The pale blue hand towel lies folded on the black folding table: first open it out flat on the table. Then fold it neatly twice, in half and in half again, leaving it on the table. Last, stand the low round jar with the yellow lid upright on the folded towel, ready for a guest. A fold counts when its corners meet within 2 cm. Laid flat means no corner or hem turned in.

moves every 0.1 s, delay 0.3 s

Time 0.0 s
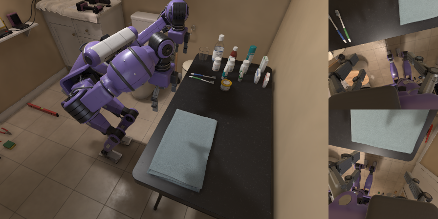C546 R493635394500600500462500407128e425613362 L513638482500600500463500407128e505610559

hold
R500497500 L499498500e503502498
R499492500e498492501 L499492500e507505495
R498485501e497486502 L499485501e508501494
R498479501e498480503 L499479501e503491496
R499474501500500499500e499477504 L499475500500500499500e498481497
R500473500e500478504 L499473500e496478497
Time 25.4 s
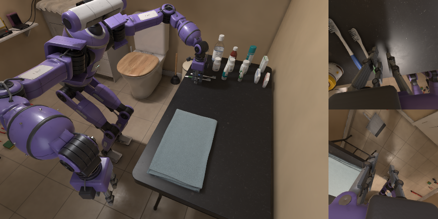C546 R446658307500600500400500503039e375596354 L553703517500600500462500407020e501612577

hold
hold
hold
hold
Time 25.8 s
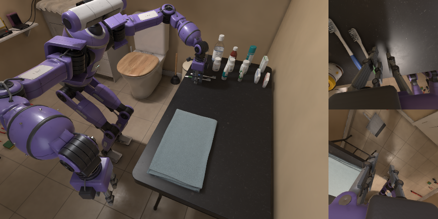C546 R446658307500600500400500503039e375596354 L553703517500600500462500407020e501612577

L504499508
L507498514
L508499515
L508500512
L510500510
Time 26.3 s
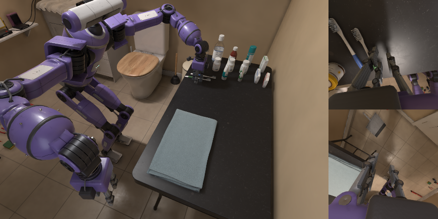C546 R446658307500600500400500503039e375596354 L554702520500600500463500407020e500612577

L512500508
L512500507
L511497504500500500540
L503483490500501500540
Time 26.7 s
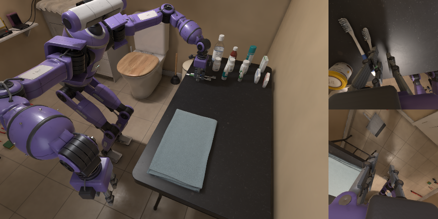C546 R446658307500600500400500503039e375596354 L558702525500600500462500407020e500612579

L494469475500504500540
L491467464500509500540e506488488
L491474459500514500540
L493481459500517500540
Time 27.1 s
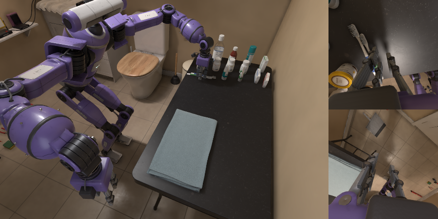C546 R446658307500600500400500503039e375596353 L561697523500600500461500408020e500612577

L495485462500518500534
L495488463500518500500
L495490463500517500500
L495493464500517500500e510499475
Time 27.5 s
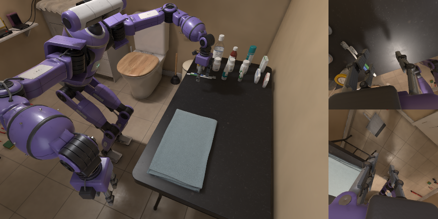C546 R446658307500600500400500503039e375596354 L557686505500600500442500419080e504609571

L495494463500518500500e510498472
L493496461500518500500e509501472
L491497459500518500500e508503471
L490500458500517500500e508503467
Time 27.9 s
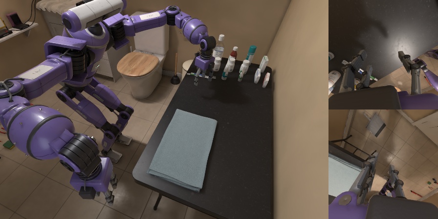C546 R446658307500600500400500503039e375596354 L555682489500600500422500437090e508609560

L490500456499517500500e507503466
L488502455500518500500e505504465
L487503455500518500500e504505463
L488504454499517500500e502504462
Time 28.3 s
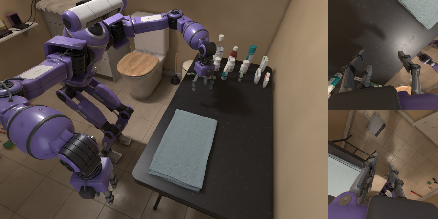C546 R446658307500600500400500503039e375596354 L551681470500600500408500461090e512610546

L487506455499517500500
L486507454500518499500
L485510453500518499500
L485512453499517500500
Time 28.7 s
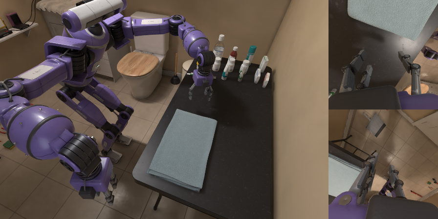C546 R446658307500600500400500503039e375596354 L546683450499600500401499488090e514612530

L486513457499516500500e492508460
L491508473500510499500
hold
hold
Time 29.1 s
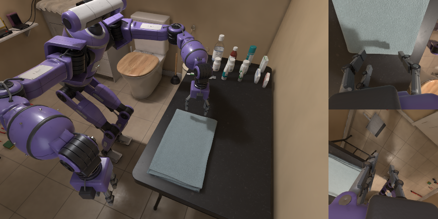C546 R446658307500600500400500503039e375596354 L539688429499600500401499515090e512616510

L501500502
hold
hold
L499514493499500500500
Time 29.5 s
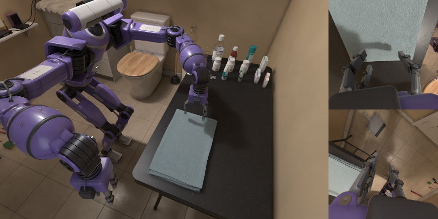C546 R446658307500600500400500503039e375597354 L538689425500600501402500521090e511617504

L498526487
L498524490
L500513496
L500509500
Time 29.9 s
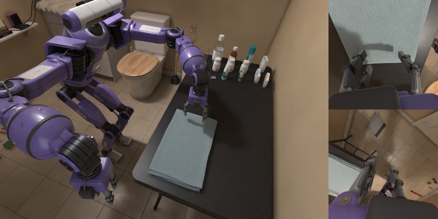C546 R445658307500600500400500503039e375597354 L537693423500600500402500521090e511619503

L500509503
L504506511
L508503521
L510501526
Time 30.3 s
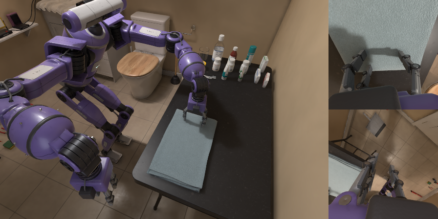C546 R446658307500600500400500503039e375597354 L537699421500600500402500521090e509623500

L509501527e506496524
L509502526e505495524
L510502526e504497523
L510502527
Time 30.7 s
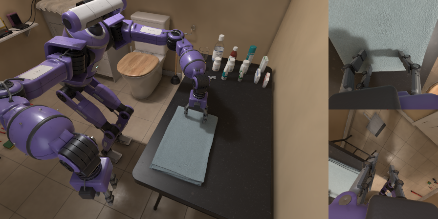C546 R446658307500600500400500503039e375597353 L540700430500600499402500521090e511624507

L510501527
L509502527
L509501526
L509501526
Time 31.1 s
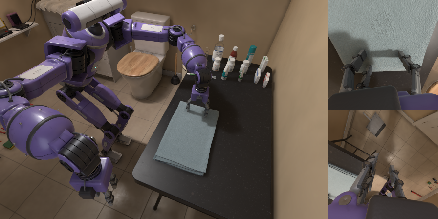C546 R446658307500600500400500503039e375596354 L544700441500600499402501521090e513622517

L509498524500500501490
L505481513500499501490e501488510
L498464498501500500490e500479501
L488462479e500482486
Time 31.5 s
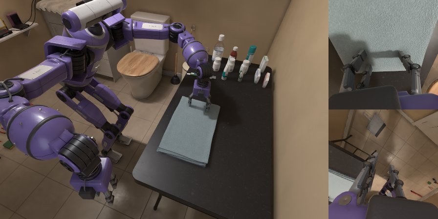C546 R446658307500600500400500503039e375596354 L548700452500600499402500521090e514622527

L479473467500501500500e499487477
L475483461500502500460
L474488460500502500462
L473491460500502500500
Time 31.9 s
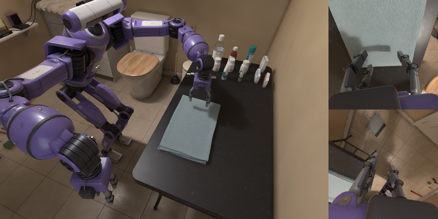C546 R446658307500600500400500503039e375597353 L545687448500600499402500521080e514615528

L472493460500502500500e494496466
L471494460500502500500e492495466
L471496460500502500500e491500464
L470498461500503500500e489501465
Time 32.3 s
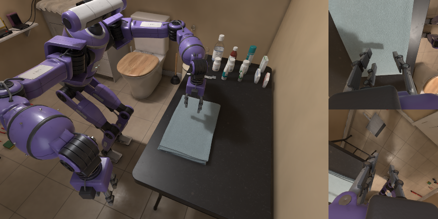C546 R446658307500600500400500503039e375596354 L534682431500600499403500524050e513613514

L469500462500503501500e487501465
L468501462500503501500e485502466
L467505464500503502500e484506467
L466506465500503502500e482506467
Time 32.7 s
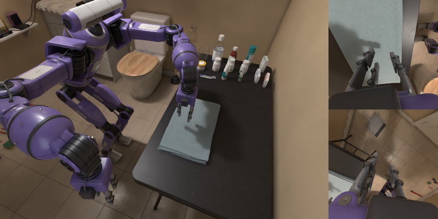C546 R446658307500600500400500503039e375597354 L521680413500600500404500528042e509613498

L465508467500503502500e480506465
L464511468501503503500e477509467
L467512471501503503500e476509468
L480507482
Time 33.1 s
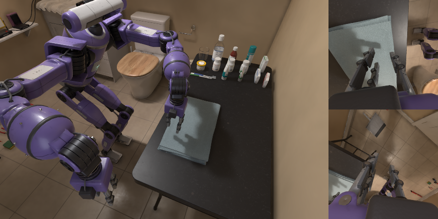C546 R446658307500600500400500503039e375597354 L506682397497600501405497532042e501614482

L494502494499501500500
hold
hold
hold
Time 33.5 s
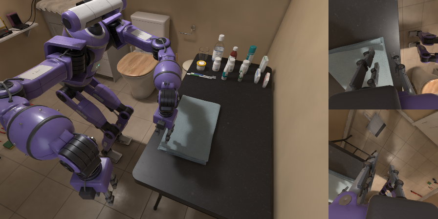C546 R446658307500600500400500503039e375596354 L494686387494600503407493535042e492617469

hold
L502516499500498500497
L503530499501497501497
L502526499
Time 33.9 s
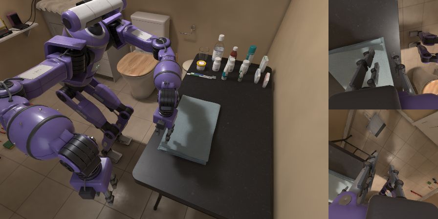C546 R446658307500600500400500503039e375596354 L494686387494600502407493536042e492618469

L501512499500500499497
L500507500499500499500
L500506500499500500493
L503505500500500500500
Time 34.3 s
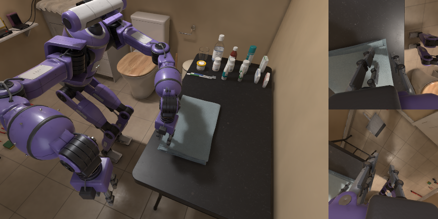C546 R446658307500600500400500503039e375596354 L495696386492600503406492533040e491623468

L504502499500500500491
L504501499
L503500498500500500490
L504501498
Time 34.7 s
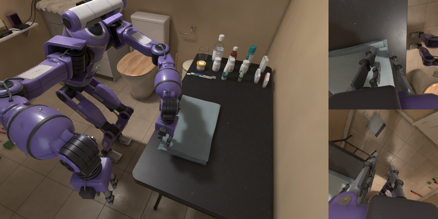C546 R446658307500600500400500503039e375596354 L496698386493600502406493533029e491625468

L504501499500500500492
L504502499
L505502498
L504502498500500500495
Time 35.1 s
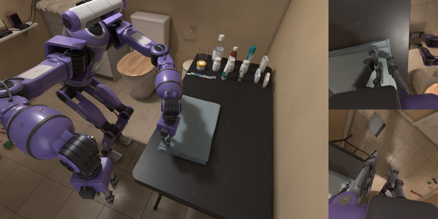C546 R446658307500600500400500503039e375596354 L498698385493600502406492533013e490625467

L504501499
L502501499
hold
hold
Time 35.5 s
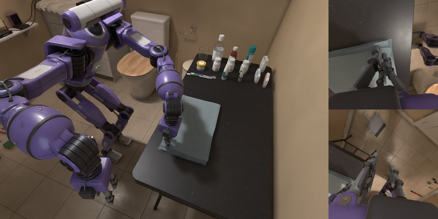C546 R446658307500600500400500503039e375596354 L500699385493600502406492533000e488626466

hold
hold
L502491500
L504482499501500499500
L507478498
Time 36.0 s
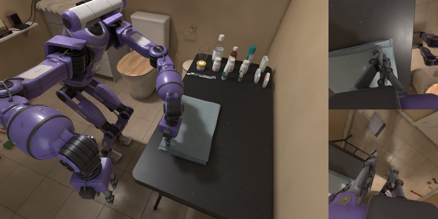C546 R446658307500600500400500503039e375596354 L500699385493600502406492533000e488626465

L509478498500499499500
L514479500499495497500
L518479503499492496500e506484505
L521481505499490496500e507486507
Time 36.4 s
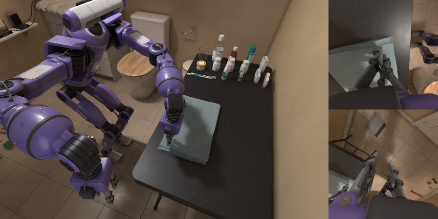C546 R446658307500600500400500503039e375596354 L502691384494600503406493533000e487623464

L521485505499489496500e506489507
L513492503499493498500
hold
hold
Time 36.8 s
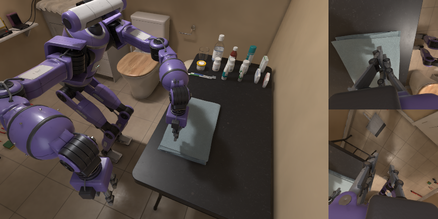C546 R446658307500600500400500503039e375596353 L511682386499600501402499521000e490617466

hold
L488502500501504501540
L477504500501508503500
L473508500501509504500
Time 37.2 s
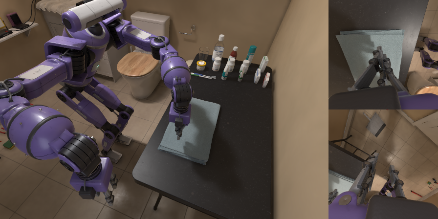C546 R446658307500600500400500503039e375596354 L513681386500600500401500517000e491615468

L475511500501508504500
L478515500501507503500
L481518500501505502500
L487520500500503501500
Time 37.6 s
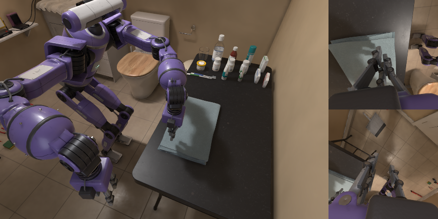C546 R446658307500600500400500503039e375596354 L503684386496600502404496527007e491616468

L493520500e500508500
L498517500
L499513500
L500510500
